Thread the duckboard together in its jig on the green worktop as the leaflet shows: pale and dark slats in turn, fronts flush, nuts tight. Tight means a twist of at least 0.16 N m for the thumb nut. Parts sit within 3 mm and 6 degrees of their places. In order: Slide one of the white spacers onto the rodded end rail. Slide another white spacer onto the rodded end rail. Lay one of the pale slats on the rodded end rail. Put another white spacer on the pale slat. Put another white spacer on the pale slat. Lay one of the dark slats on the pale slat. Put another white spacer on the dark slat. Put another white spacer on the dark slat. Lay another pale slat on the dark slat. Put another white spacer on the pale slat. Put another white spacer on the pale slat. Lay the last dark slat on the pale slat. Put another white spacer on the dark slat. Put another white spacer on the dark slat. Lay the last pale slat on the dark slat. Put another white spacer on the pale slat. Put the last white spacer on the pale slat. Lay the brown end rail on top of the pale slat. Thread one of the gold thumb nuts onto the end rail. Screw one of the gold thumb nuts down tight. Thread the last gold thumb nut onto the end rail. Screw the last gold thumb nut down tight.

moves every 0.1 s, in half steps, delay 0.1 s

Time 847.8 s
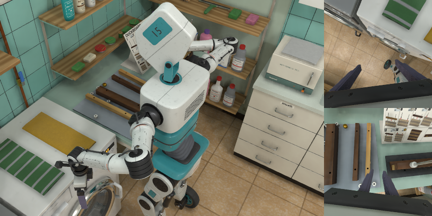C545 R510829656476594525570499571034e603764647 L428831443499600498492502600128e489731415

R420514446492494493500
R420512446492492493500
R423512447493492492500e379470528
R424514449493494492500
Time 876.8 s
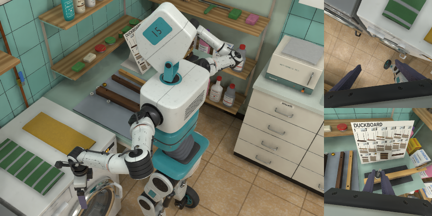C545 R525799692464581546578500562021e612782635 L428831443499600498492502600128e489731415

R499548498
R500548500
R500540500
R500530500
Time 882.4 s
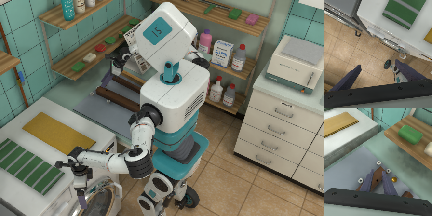C545 R418839637445583493488500599031e526756656 L428831443499600498492502600128e489730415

R418526497500486504500
R432530497500488504500
R455538497499492503500
R477542499501496502500
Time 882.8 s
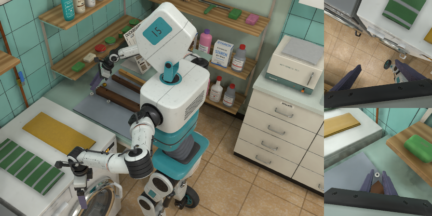C545 R402846636444582487478500597031e512767648 L427831443499600498492502600128e489730415

R491536500
R497524502
R499512503
hold
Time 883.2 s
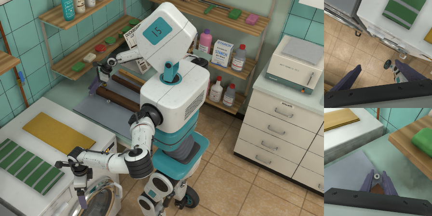C545 R400852636444582487476500597031e509773645 L428831443499600498492502600128e489730415

hold
R501504497
R501508497
R501514497
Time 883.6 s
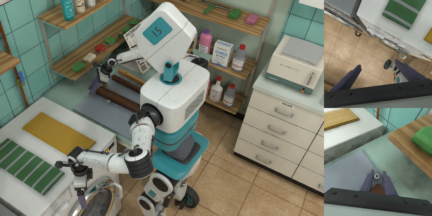C545 R400853635444582487477500597031e509774645 L428831443499600498492502600128e489730415

R500516500
R500514500
R500514500
R500512500
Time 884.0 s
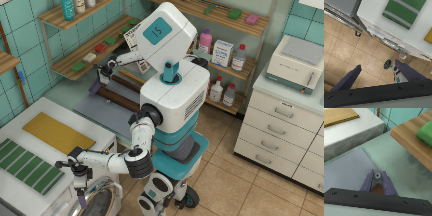C545 R400856635444582487477500597031e508776644 L428831443499600498492502600128e489730415

R500508500
hold
R500502500
R500500500500500500469
R500500500
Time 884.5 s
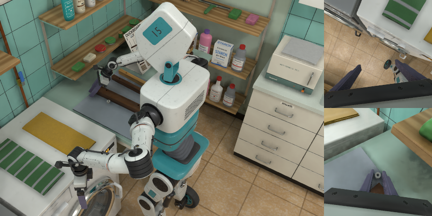C545 R400858635444582487477500597031e508777643 L428831443499600498492502600128e489730415

hold
hold
hold
hold
hold
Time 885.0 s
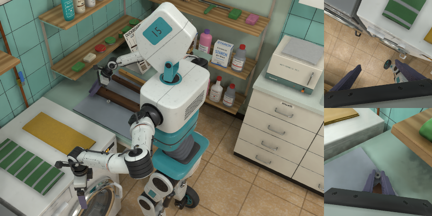C545 R400858635444582487477500597021e508777643 L428831443499600498492502600128e489730415

hold
R500480500
R501458502
R507438505500502500500
R517426506500504500500e522440527
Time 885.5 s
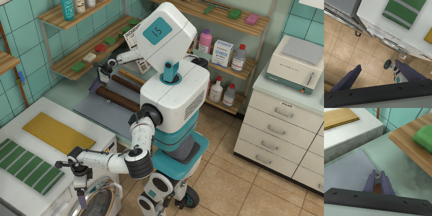C545 R401852636444582487477499597021e509774645 L428831443499600498492502600128e489730415

R536426515499510498500
R550434520499514498500
R559442524499516498500
R565444526499518498500
